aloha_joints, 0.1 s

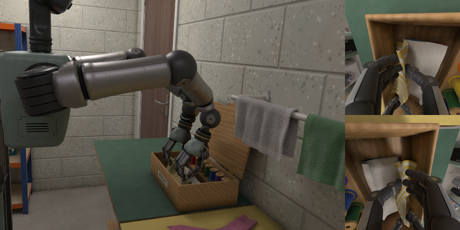R joints 105 7 -126 72 -66 42 -26, 547 -61 89, -31 7 -95, -95 0 31, 0, tips 0 -10 144, 23 15 147, 0 7 144, -23 15 147. L joints 106 9 -129 73 -65 43 -29, 547 91 88, -32 -6 -95, 95 -4 -32, 0, tips 0 11 145, 23 -15 146, 0 -6 144, -23 -14 147. Torso joints 726. Base. Camera 118 -1019 527, 35 92 -20, 94 -34 6
[1.855, 0.155, -2.252, 1.280, -1.132, 0.759, -0.511, 0.00, 0.000, 0.011, 0.145, 0.023, -0.015, 0.146, 0.000, -0.006, 0.144, -0.023, -0.014, 0.147, 1.831, 0.119, -2.196, 1.250, -1.155, 0.741, -0.446, 0.00, 0.000, -0.010, 0.144, 0.023, 0.015, 0.147, 0.000, 0.007, 0.144, -0.023, 0.015, 0.147, 0.726, 0.000, 0.000, 0.000]

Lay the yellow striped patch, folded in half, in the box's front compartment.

[1.837, 0.159, -2.246, 1.281, -1.101, 0.685, -0.486, 0.00, 0.000, 0.006, 0.143, 0.023, -0.014, 0.147, 0.000, 0.002, 0.140, -0.023, -0.014, 0.147, 1.813, 0.122, -2.192, 1.256, -1.123, 0.659, -0.417, 0.00, 0.000, -0.006, 0.143, 0.023, 0.015, 0.147, 0.000, -0.001, 0.140, -0.023, 0.014, 0.147, 0.726, 0.000, 0.000, 0.000]
